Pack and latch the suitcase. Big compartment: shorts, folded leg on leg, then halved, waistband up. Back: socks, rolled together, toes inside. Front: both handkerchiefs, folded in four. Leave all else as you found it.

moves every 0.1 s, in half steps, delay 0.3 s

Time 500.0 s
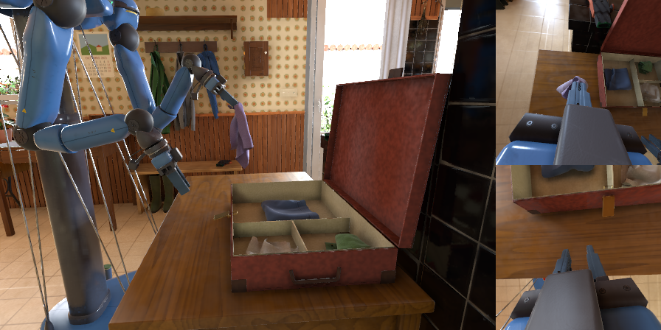C514 R452567446547588508518500402032e345522451 L488507533572569494491501400002e395528550

R522468551507476483500
R522466551507476483500
R522466551507476483500
R520468552507476483500
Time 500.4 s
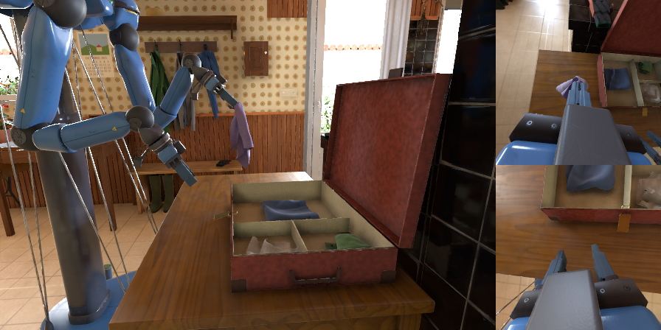C514 R456561456554582520532502405050e345522449 L488507533572569494491501400002e395528550

R520468552508476485500
R520468552508476485500
R520468552507476483500
R518470552507474483500
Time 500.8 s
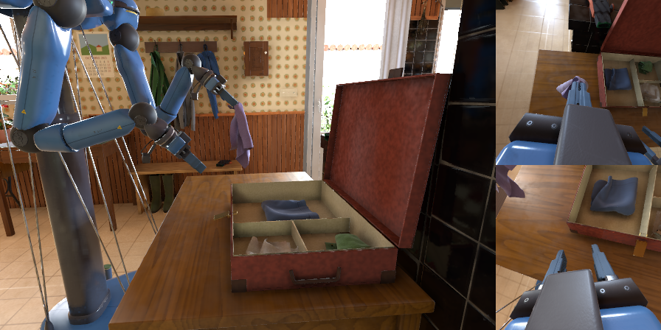C514 R461554467559573534549501413050e346523446 L488507533572569494491501400002e395528550

R518474552510474486500
R518482552514476488500
R518486552515476490500
R520486550515474490500
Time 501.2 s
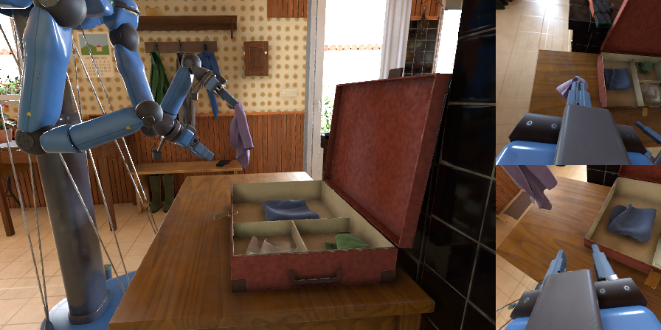C514 R465547479559564549565499424050e350524444 L488507533572569494491501400002e395528550

R519486548515474490500
R518486548513476490500
R516486550513476490500
R516486550515474490500
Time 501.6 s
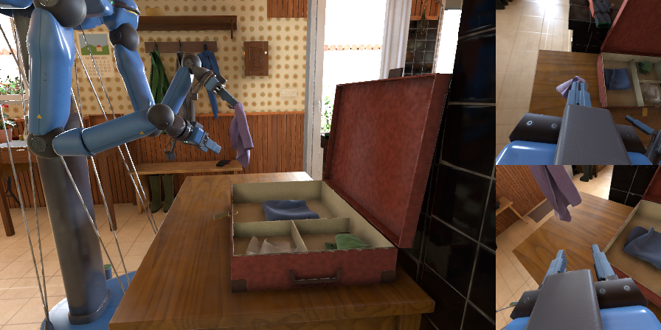C514 R469544490553553567578501437050e358527445 L488507533572569494491501400002e395528550

R516486550515474490500
R515486546513476492500
R514490536509482493500
R510492525507488495500
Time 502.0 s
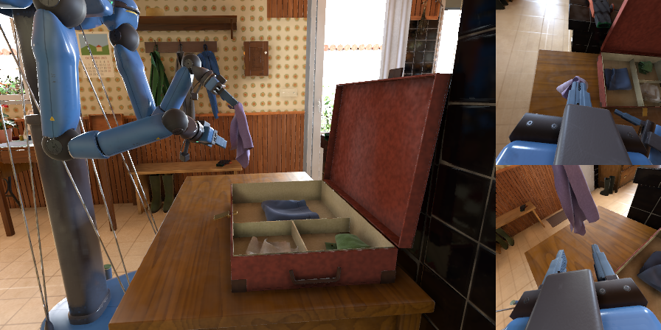C514 R473541502542541581589500453050e367529445 L488507533572569494491501400002e395528550

R504496512
R500498502502498500500
hold
hold
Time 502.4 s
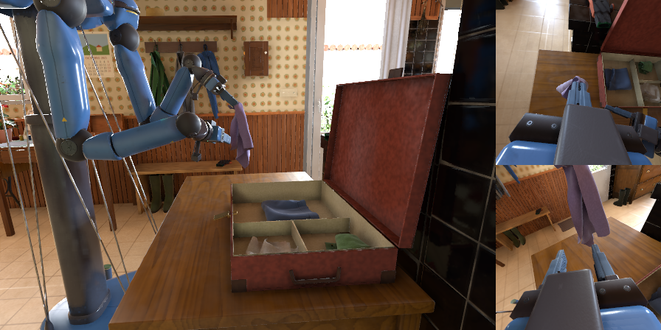C514 R476539509534534588593499465050e376530446 L488507533572569494491501400002e395528550

R504506512500500500486
R508512523
R511518533500502500500
R514520540500504500500
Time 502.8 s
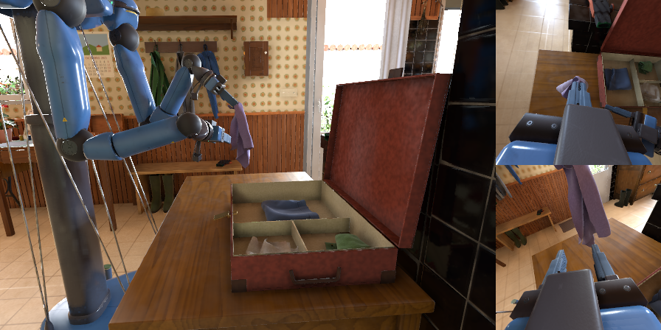C514 R476539509533533588594499465050e376530446 L488507533572569494491501400002e395528550

R515520542
R514520540498502500500
R516520540498504500500
R519518542
